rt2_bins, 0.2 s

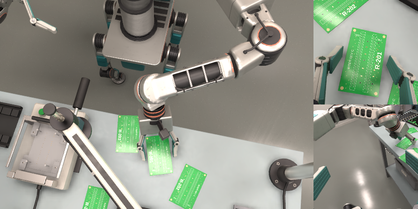R 390 -80 281, 20 93 -31, 97 -24 -7, 144. L 710 248 23, 53 19 -82, 33 -94 0, 91. Camera 838 276 974, -30 -7 -95, -20 98 -1

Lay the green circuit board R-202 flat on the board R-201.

0 128 128 128 128 128 128 0 129 130 142 128 128 125 94
